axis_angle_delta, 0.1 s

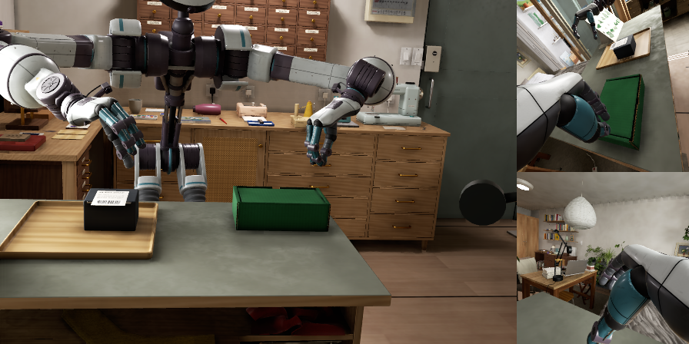R 953 -225 1093, 43 58 -70, 84 3 54, 85, tips 15 -14 151, 30 91 155, 6 92 155. L 764 275 1024, 3 -8 -100, -43 90 -9, 5, tips 21 -45 154, 30 -70 155, 6 -70 154. Base. Camera 2190 -319 1361, -93 28 -24, 27 96 6

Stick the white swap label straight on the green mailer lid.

right position: 0.9 -1.3 -0.1; rotation: 0.03 -0.78 0.62 9.6; gripper: 8.5; thumb: 0.0 0.0 0.1; index: 0.0 0.0 0.0
left position: 0.0 0.0 0.0; gripper: 0.5; thumb: 0.0 0.0 0.0; index: 0.0 0.1 -0.1; middle: 0.0 0.0 0.0
